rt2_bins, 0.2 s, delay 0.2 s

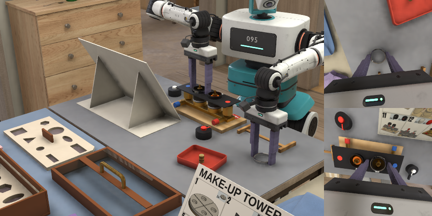R 425 -63 97, 0 0 -100, -23 -97 0, 70. L 623 301 12, 0 0 -100, -23 -97 0, 59. Base. Camera 1863 887 791, -72 -57 -41, -61 79 -3

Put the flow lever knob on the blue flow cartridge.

0 126 122 143 128 128 128 116 123 120 141 128 128 128 157 128 128 128
